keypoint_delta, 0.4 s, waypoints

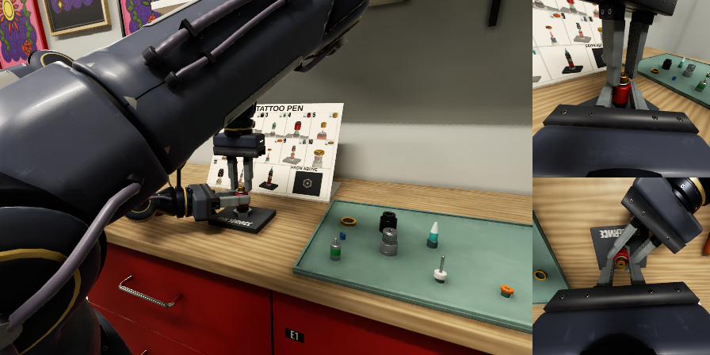R -64 198 605, 0 100 0, -91 0 41, 26. L -63 228 605, 92 9 39, 39 0 -92, 29. Base. Camera 288, -1 29 96, 100 3 0

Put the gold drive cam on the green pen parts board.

R500500500495500502506500498 L500500500489500527511500474 B500500500
